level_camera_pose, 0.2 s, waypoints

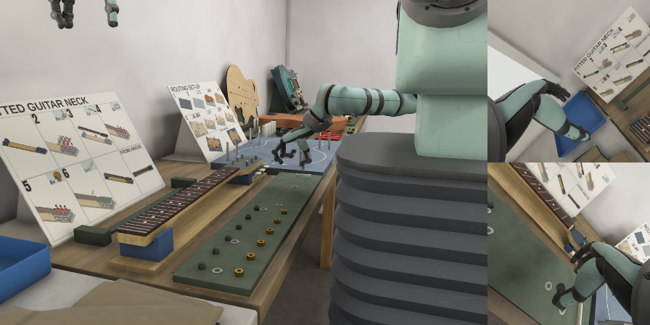R 128 267 1060, 0 100 0, -94 0 34, 30, tips 13 10 92, 13 69 93, 5 37 63. L -227 -60 631, 0 100 0, 94 0 -34, 70, tips 12 2 105, 18 -80 105, 3 -81 105. Base. Camera 329, 0 24 97, 100 0 0
R532567515500600500406500534030t500500500i500500500m500500500 L443485408500600500594500466070t500500500i500500500m500500500 B500500500

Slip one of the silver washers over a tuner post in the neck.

R535573516500600500406500534017t501509498i501491499m499500500 L443485408500600501594500467070t500499500
